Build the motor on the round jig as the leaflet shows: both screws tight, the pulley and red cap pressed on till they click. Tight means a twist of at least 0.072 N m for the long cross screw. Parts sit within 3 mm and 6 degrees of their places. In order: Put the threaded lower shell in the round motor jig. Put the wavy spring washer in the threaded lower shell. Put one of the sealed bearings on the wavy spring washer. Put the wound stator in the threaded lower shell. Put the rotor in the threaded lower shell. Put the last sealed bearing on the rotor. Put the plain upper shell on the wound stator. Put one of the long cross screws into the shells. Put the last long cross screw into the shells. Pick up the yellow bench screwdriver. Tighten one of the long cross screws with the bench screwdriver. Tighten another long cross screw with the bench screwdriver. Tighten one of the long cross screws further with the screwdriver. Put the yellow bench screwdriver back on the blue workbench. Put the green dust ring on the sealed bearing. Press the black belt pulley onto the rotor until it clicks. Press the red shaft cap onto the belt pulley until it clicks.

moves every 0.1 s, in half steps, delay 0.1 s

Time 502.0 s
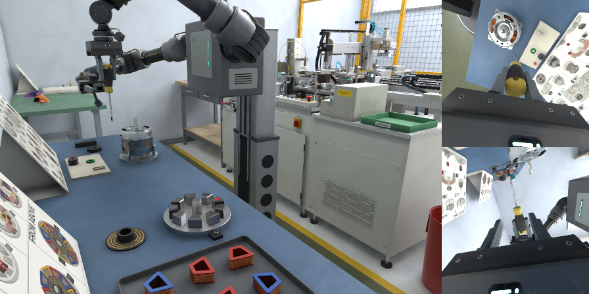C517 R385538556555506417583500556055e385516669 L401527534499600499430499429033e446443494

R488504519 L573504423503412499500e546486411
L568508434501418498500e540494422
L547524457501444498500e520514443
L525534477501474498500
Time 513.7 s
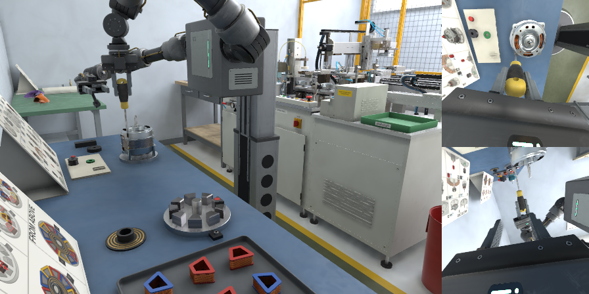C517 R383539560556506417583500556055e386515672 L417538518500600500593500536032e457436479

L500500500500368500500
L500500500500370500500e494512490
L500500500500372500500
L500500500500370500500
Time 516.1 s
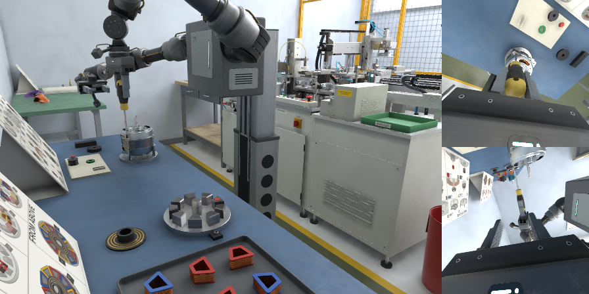C517 R383538560556506417583500556055e386515672 L417539518500600501439499579032e453444473

L499504497498618504500
L499504497498618504500e506482514
L497504496498620504500
L497504496498620504500
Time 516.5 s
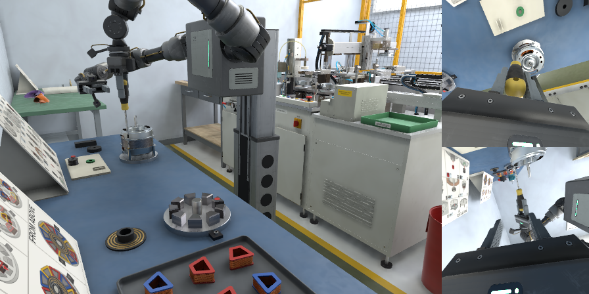C517 R383538560556506417583500556055e386515672 L418539518501600501515499599032e454441475

L496504498498620504500e506484514
L496504498500618504500
L496504498500620504500
L496504498500618504500e509484514
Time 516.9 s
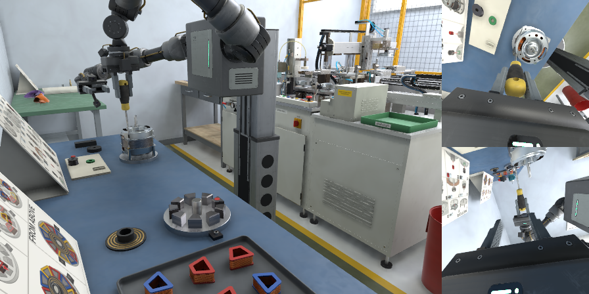C517 R383539560556506417583500556055e386515672 L418539518502600500587498549032e456437478

L496504500500620504500
L496504500501620503500
L496504500501620503500e507486513
L496504500503620504500
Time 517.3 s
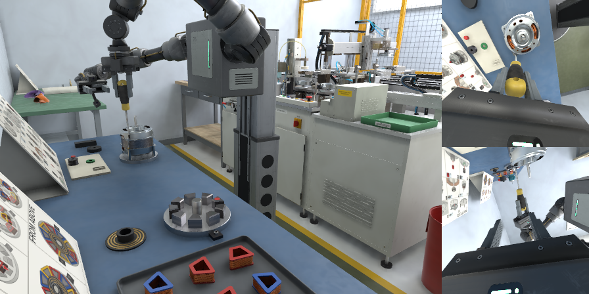C517 R383538560556506417583500556055e386515672 L418539518501600499598499480032e456435481

L497504501503616504500
L497504501503592504500
L496504503504564502500e503492506
L496504503502534501500
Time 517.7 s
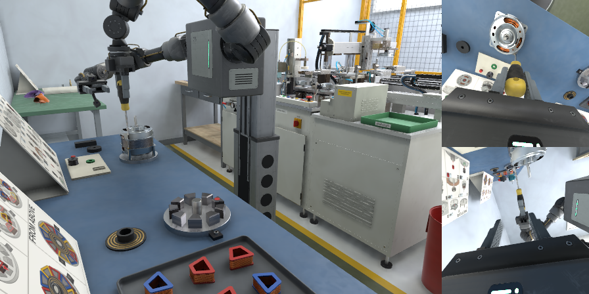C517 R383538560556506417583500556055e386515672 L418539517500600499555499416032e458432484

L498504504502514501500
hold
hold
L499504502504502502500
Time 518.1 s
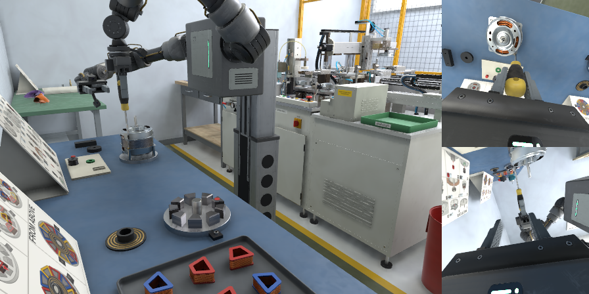C517 R383538560556506417583500556055e386515672 L417539518501600499546499411032e458432485

L499500502504494502500
L499494502504480502500
L498490504504456502500
L498490504502428501500
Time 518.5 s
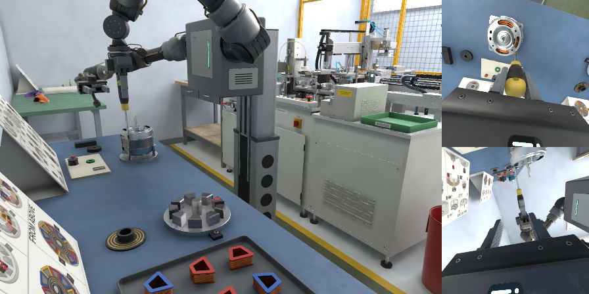C517 R383539560556506417583500556055e386515672 L417539517500600499552499414032e458432484

L498494504502404501500
L502500501500386500500
L500500500500376500500e496512487
L500500500500372500500
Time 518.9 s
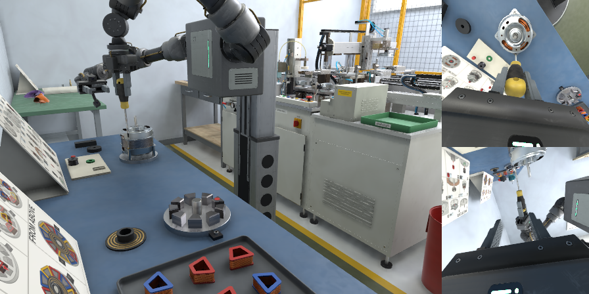C517 R383538560556506417583500556055e386515672 L417538518500600500592500460032e458434481

L500498500500370500500
L502500501500370500500e494514486
L500500500500370500500
L500500500500370500500
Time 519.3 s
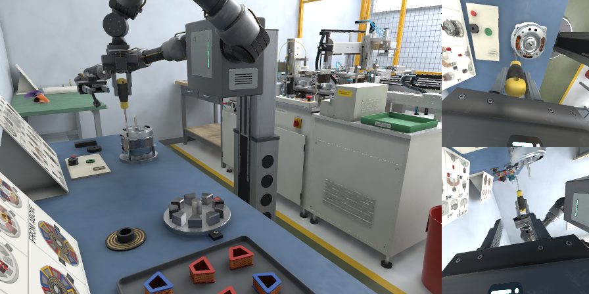C517 R383538560556506417583500556055e386515672 L417538518500600500583500556032e456437478

L500500500500370500500e493514487
L500500500500372500500
L500498500500370500500
L500498500500370500500e495516488
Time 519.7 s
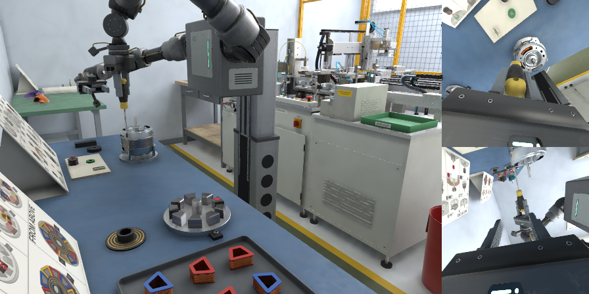C517 R383539560556506417583500556055e386515672 L417538518500600500508500600032e455441475

L498500499500370500500
L498500499500370500500
L500500500500368500500e494514490
L501500498500368500500
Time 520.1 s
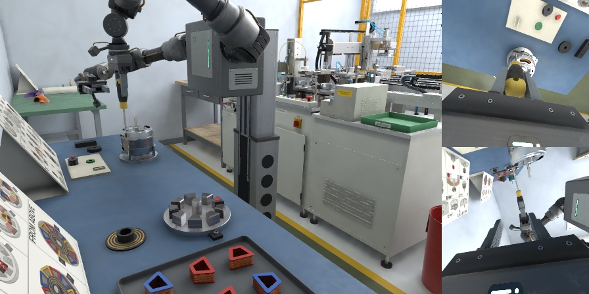C517 R383539560556506417583500556055e386515672 L417538518500600500435500576032e454443473

L501500498500370500500
L500502500503372499500e494516490
L501504498501380498500
L503508499500398500500
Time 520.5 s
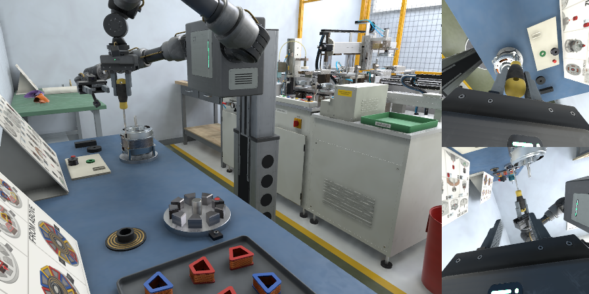C517 R383538560556506417583500556055e386515672 L417538518500600500401500485032e452447471

L502508501500440500500
L502508501500496500500
L502504501501552498500
L502502501501590498500e503490506
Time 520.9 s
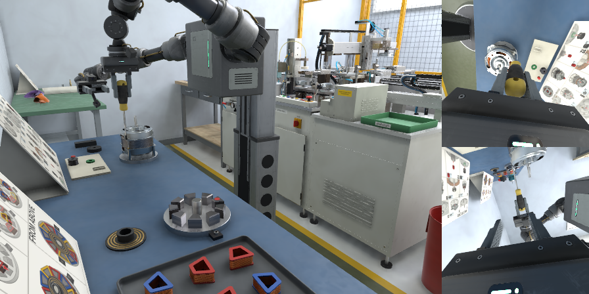C517 R383539560556506417583500556055e386515672 L417540518499600500409499459032e451449470

L502500501501608498500
L502500501501614498500
L501498503500616500500e505484512
L501498503500618500500
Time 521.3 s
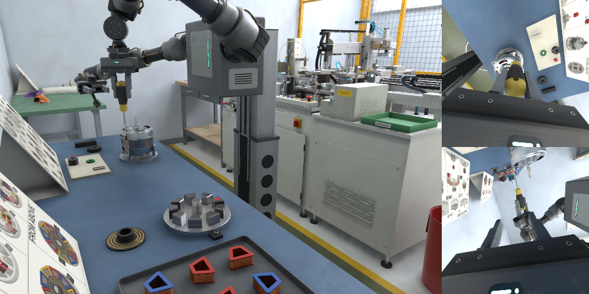C517 R383539560556506417583500556055e386515672 L417540518500600500405499531032e452446472

L501498503500618500500
L502500501500616500500e505484512
L502500501500616500500
L503500499500616500500
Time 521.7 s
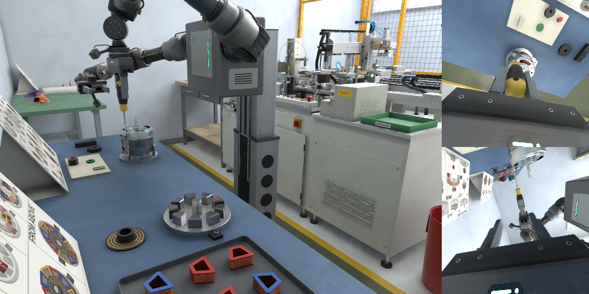C517 R383539560556506417583500556055e386515672 L417540518500600501457499590032e453443474

L503500499498616499500
L503500499498618499500e506482514
L503498499498616499500
L503498499498616499500
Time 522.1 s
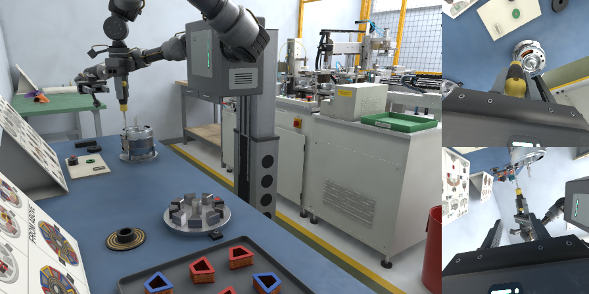C517 R383539560556506417583500556055e386515672 L417540518499600501536499593032e455440476

L505500498498616499500
L504500497498616499500e507484517
L504500497496616498500
L504500497496616498500
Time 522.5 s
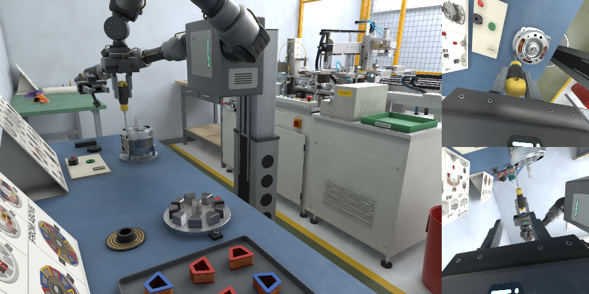C517 R383539560556506417583500556055e386515672 L417540518499600501592501538032e456437478

L504498497496614498500
L503498495496616498500e504482522
L503500495496616498500
L503500495496618498500
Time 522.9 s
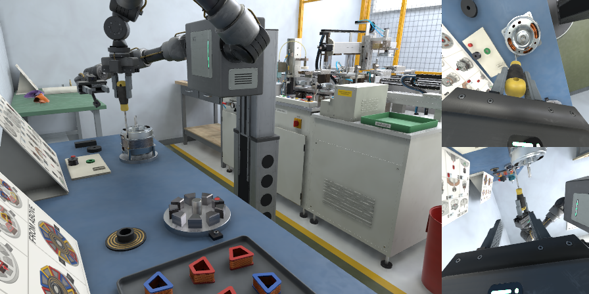C517 R382539560556506417583500556055e386515672 L417540518499600502592502460032e457434480

L502500496495604497500
L503500495495576497500
L505500494495546497500e501490523
L505500494495520497500
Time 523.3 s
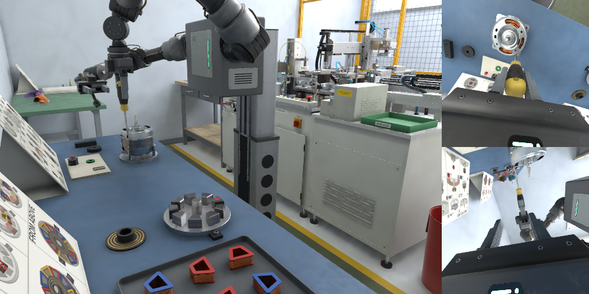C517 R382539560556506417583500556055e386515672 L417540519499600503553503415032e458433481

hold
hold
hold
L504496493495484497500
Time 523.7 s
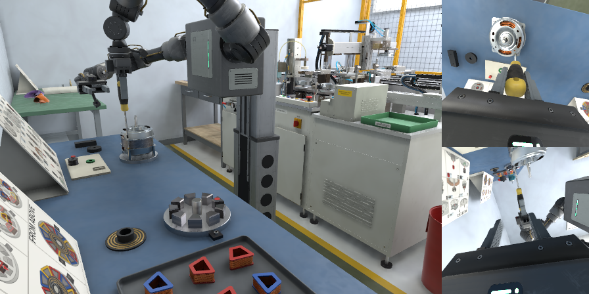C517 R382539560556506417583500556055e386515672 L417540518498600503545503411032e458433482

L504492493495466497500
L505490496496438495500
L503492495496414495500
L502498496497390496500
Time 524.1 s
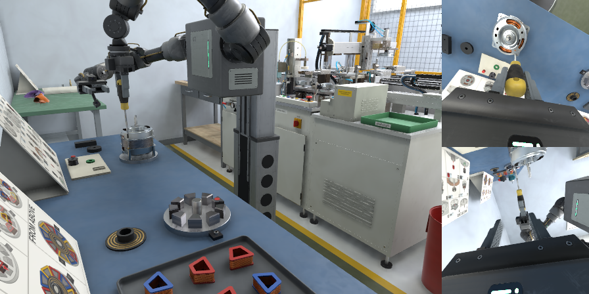C517 R383538560556506417583500556055e386515672 L417538518500600501575501434032e458433481

L501500498498378499500e493510492
L499500502500370500500
L499500502500370500500
L499498502502370501500e494514486
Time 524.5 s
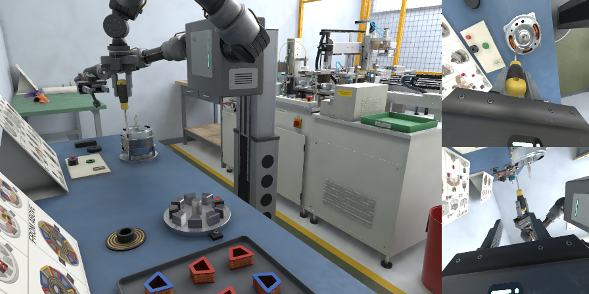C517 R383539560556506417583500556055e386515672 L417538518500600500599500515032e456436479

L499500502502370501500
L500500500502372501500
L500500500500370500500
L500500500500370500500e496514491
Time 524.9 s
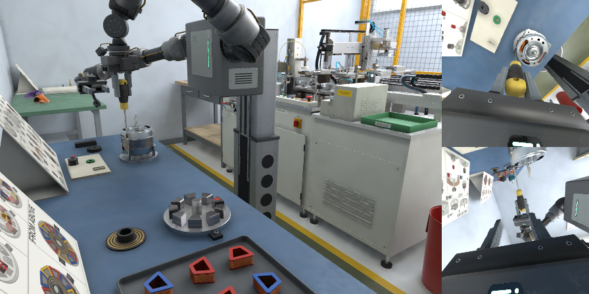C517 R383539560556506417583500556055e386515672 L417538518500600501550499586032e455439476

L498500499500370500500
L499500497500370500500
L500498500500370500500e493514492
L500498500501370498500
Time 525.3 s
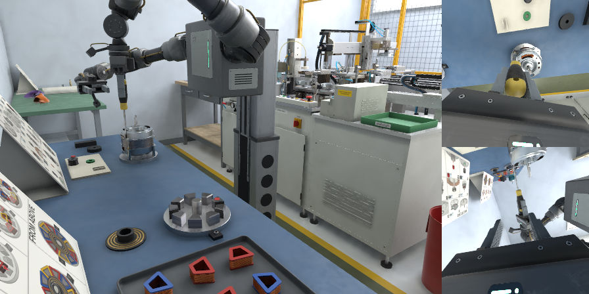C517 R383539560556506417583500556055e386515672 L417538518499600501474499597032e454442474

L500500500501370498500
L501500498501370498500e493514492
L501500498500370500500
L501500498500370500500
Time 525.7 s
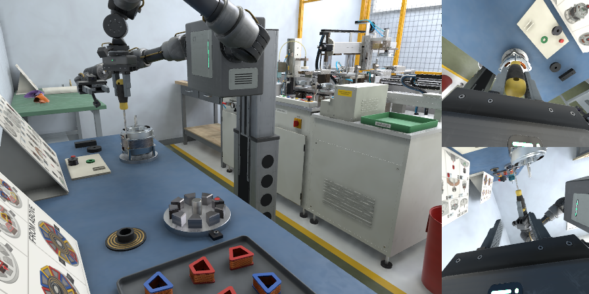C517 R383539560556506417583500556055e386515672 L417538518500600500408500540032e453445472

L500502500500374500500
L500506500501386498500e494516495
L500510500501412498500
L502512501500468500500
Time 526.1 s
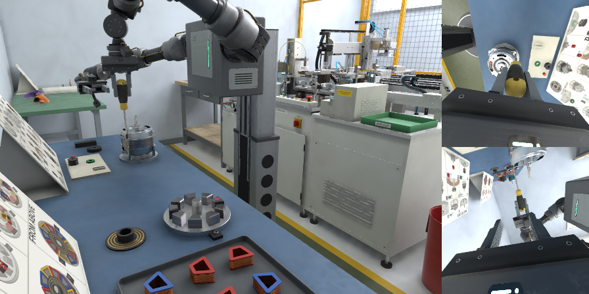C517 R383539560556506417583500556055e386515672 L417538518500600500409500460032e452448470

L502514501500526500500
L501514498501574498500
L501514498501602498500e501494503
L501514498501616498500e503490508
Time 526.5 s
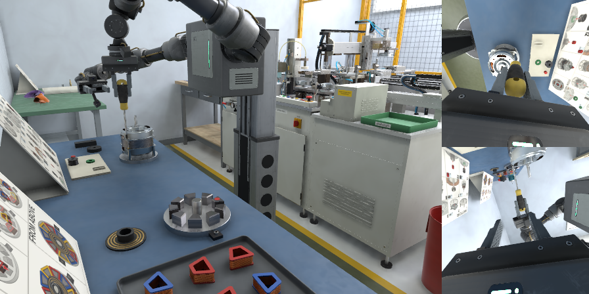C517 R383538560556506417583500556055e386515672 L417539518499600500402499481032e452448471

L501514498499618497500
L501512498498620499500
L501510498496620498500
L502510496497618501500e501486516
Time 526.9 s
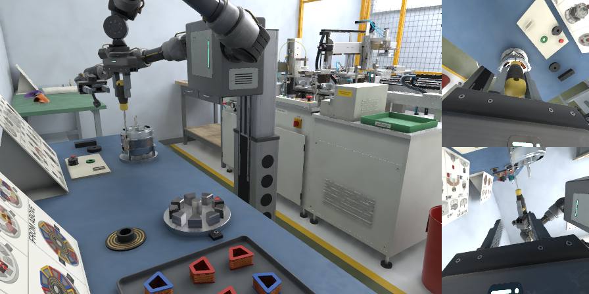C517 R383539560556506417583500556055e386515672 L417539518499600501418499557032e453446471

L500510496497620501500e502484517
L500510496497620501500e502484517
L500510496496620503500
L498510495496618503500
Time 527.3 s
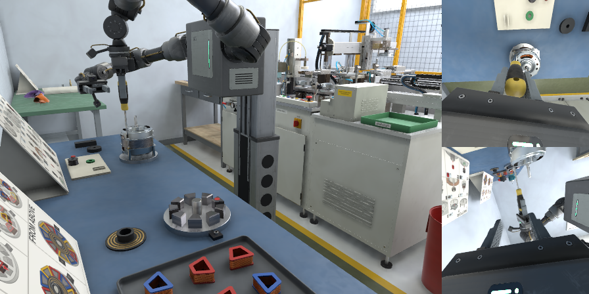C517 R383538560556506417583500556055e386515672 L417539519501600502495498600032e454442474

L497510496496620503500
L496510495496618503500e503484520
L496510495497618505500e506482519
L496510495499620506500e505484516
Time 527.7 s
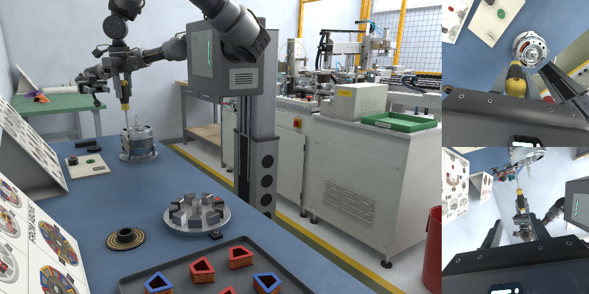C517 R383538560556506417583500556055e386515672 L418539518502600501560498580032e455440476

L495510497499622506500
L495510497499620506500
L495510497500620504500
L494510499502620505500e505488512
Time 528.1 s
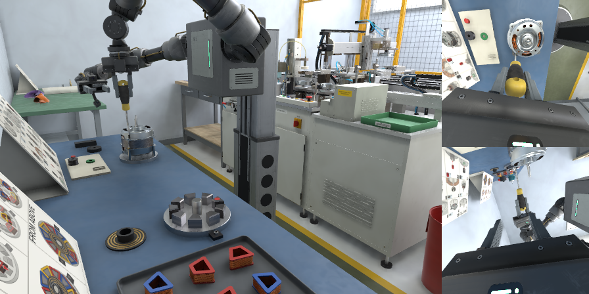C517 R383538560556506417583500556055e386515672 L418539518502600500600498501032e456436480

L494510499502622505500e506486514
L496510500502620505500e506488514
L495510502503614504500e504492509
L495510502503592504500
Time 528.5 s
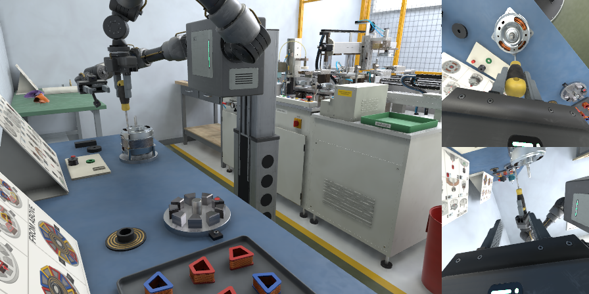C517 R383538560556506417583500556055e386515672 L418539517501600499576498436032e457434482

L495510502503566504500
L496510503503536504500
hold
hold
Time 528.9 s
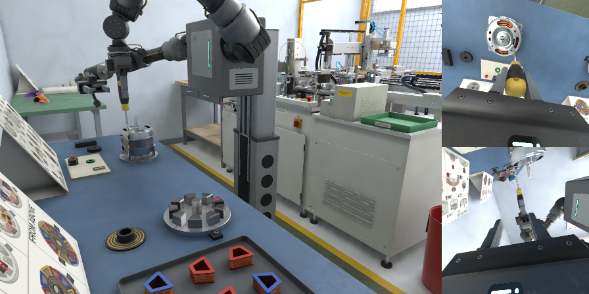C517 R383538560556506417583500556055e386515672 L418539518501600498547498412032e457432485

hold
L497500501505488503500
L497492501505468503500
L496490503504440502500
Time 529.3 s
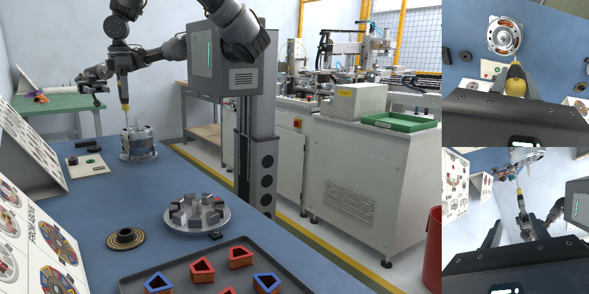C517 R383539560556506417583500556055e386515672 L418539517501600499555499416032e458433484

L498490504503418504500
L500496504501394503500e499508484
L502498501500380500500
L500500500500372500500
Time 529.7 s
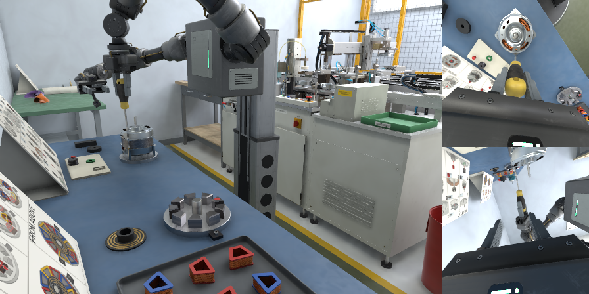C517 R383538560556506417583500556055e386515672 L417538518500600500595500470032e458434481

L500500500500370500500e494514486
L500500500500370500500
L500500500500370500500
L499500502500370500500e493514487
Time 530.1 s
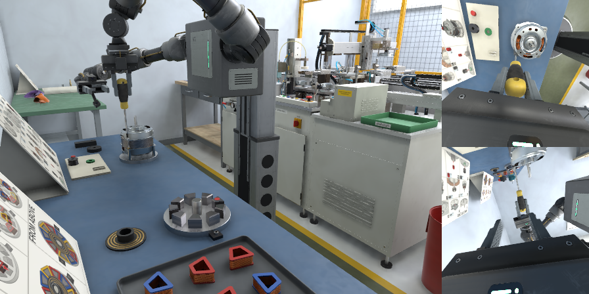C517 R383539560556506417583500556055e386515672 L417538518500600500589500546032e457436478

L499500502500370500500
L500500500500372500500
L500500500500370500500e494514486
L500500500500370500500
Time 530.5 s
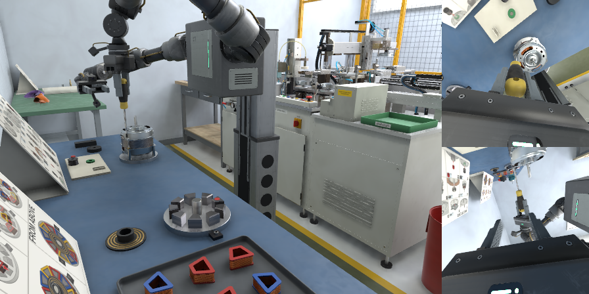C517 R383539560556506417583500556055e386515672 L417538518500600500519500598032e455440476

L500500500500368500500
L500500500500370500500e495516488
L498500499500370500500
L501500498500370500500e496512491
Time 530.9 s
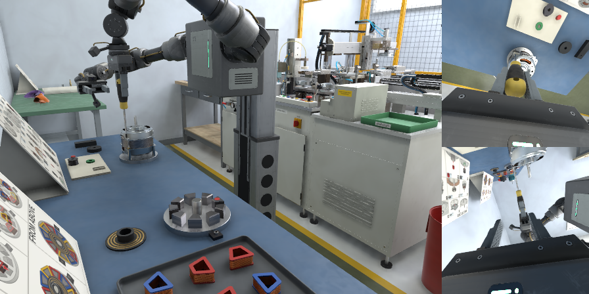C517 R383539560556506417583500556055e386515672 L417538518500600500435500576032e454443473

L501500498500370500500
L503500499500370500500
L500502500500374500500e494516490
L500506500502388501500
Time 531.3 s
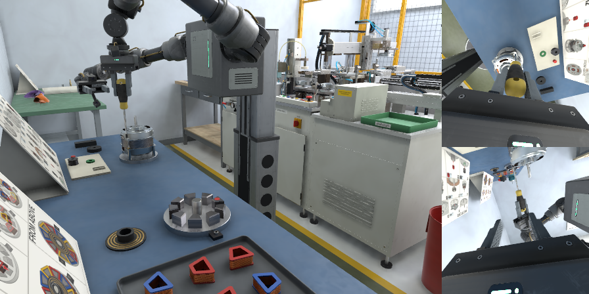C517 R383539560556506417583500556055e386515672 L417538518500600500401500485032e452447471

L500510500502414501500
L501508498500468500500
L500510500501524498500
L500510500501574498500e502494505
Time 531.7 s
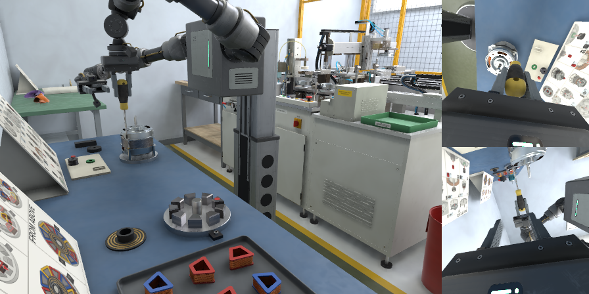C517 R383538560556506417583500556055e386515672 L417538518499600500409499458032e451449470

L500510500500602500500e504488509
L500510500500616500500e504488509
L500510500500620500500e502490510
L500510500498620499500
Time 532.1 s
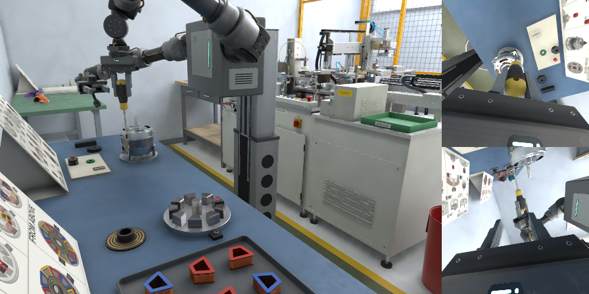C517 R383538560556506417583500556055e386515672 L417538518500600501404499529032e453446471

L501510498498620499500
L501510498498620499500
L502510496499620502500e503488511
L502510496499620502500e503484515
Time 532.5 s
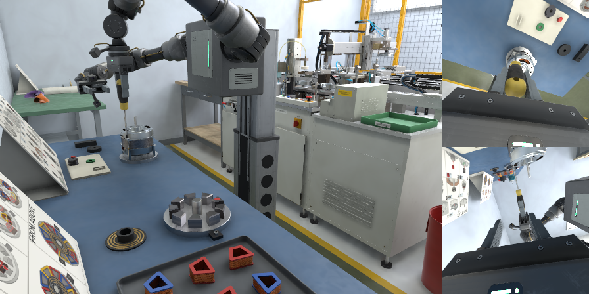C517 R383538560556506417583500556055e386515672 L417539518500600501456499590032e454443473

L499510497497618501500
L499510497497620501500
L497510496497620501500
L497510496498620504500e504486513
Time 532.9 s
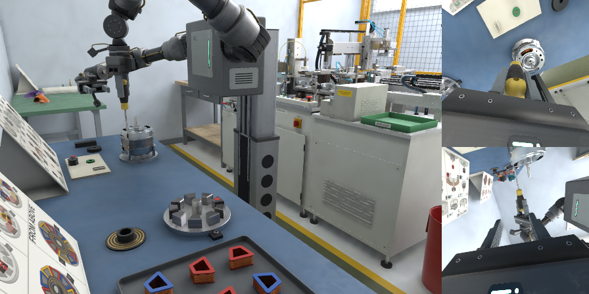C517 R383538560556506417583500556055e386515672 L417539519501600501535499594032e454441475

L497510496498620504500e505484516
L497510496500618504500e506486514
L497508496498618504500
L499508497498620504500
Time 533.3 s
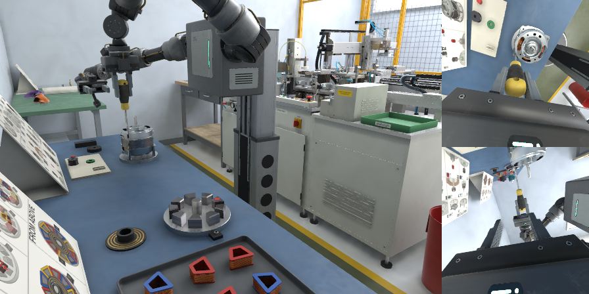C517 R383538560556506417583500556055e386515672 L417539518500600501592499540032e456437478

L499508497499620502500
L499508497499620502500
L500508496499618502500e503486520
L500504496497618501500
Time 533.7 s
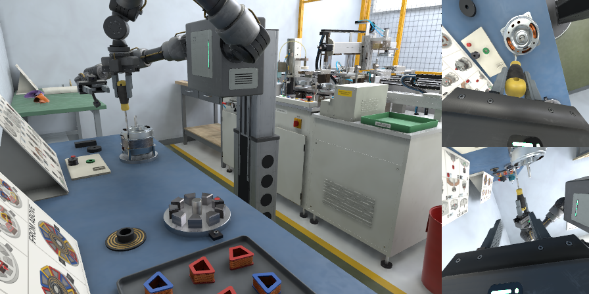C517 R383538560556506417583500556055e386515672 L417539518500600502592501460032e457435480

L499504497497614501500
L497504496496590503500
L497504496497564501500
L497504496497534501500
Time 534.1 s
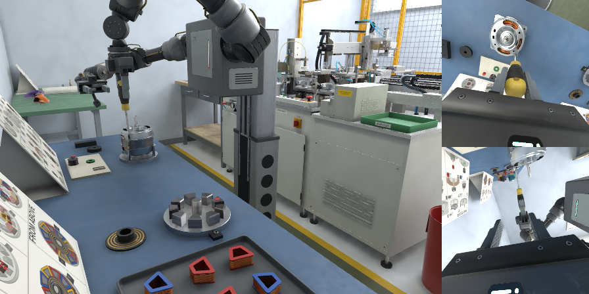C517 R383538560556506417583500556055e386515672 L418539518501600501554501416032e457433482

hold
hold
hold
L497474496
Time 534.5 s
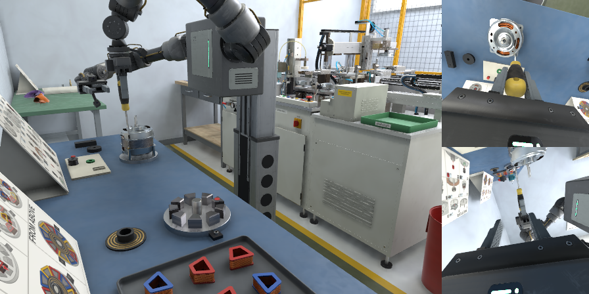C517 R383538560556506417583500556055e386515672 L417539518501600501546501411032e457433483

L499446497498496504500
L500426504498476504500e542458510
L506428514500450500500e535464511
L508444520501418498500
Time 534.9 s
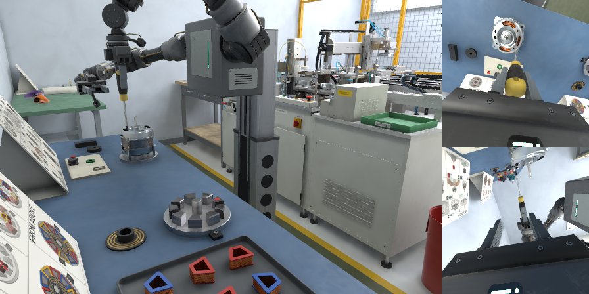C517 R383538559556506417583500556055e386515672 L418527519500600500560500420032e464426484

L506462519500394500500
L504474518500380500500
L503476520501376498500
L508476524501374498500e499502502
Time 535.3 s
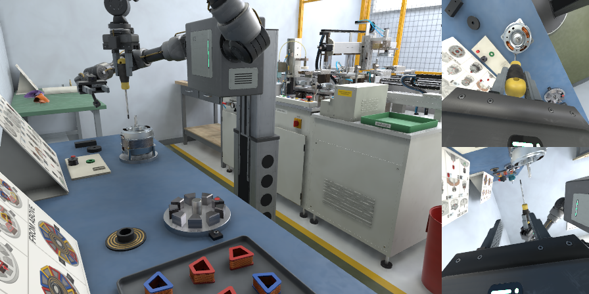C517 R382539560556506417583500556055e386515672 L418521522500600500597500474032e465426484

L509476527500374500500e500500504
L509480527500376500500e495502504
L507484526500376500500e492506503
L506488523500376500500e487508503
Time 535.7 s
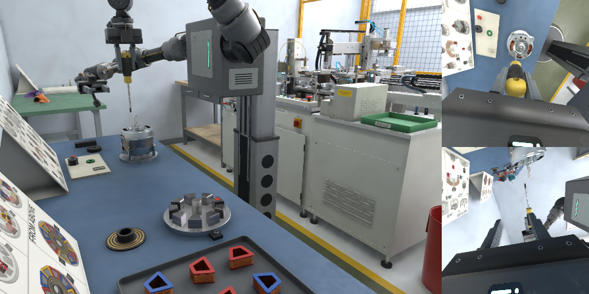C517 R383538560556506417583500556055e386515672 L420516528500600500575500566032e464427484

L506492523500376500500e486510502
L506496523500378500500e486512502
L508498524500376500500e485514503
L508500524500376500500e483516502
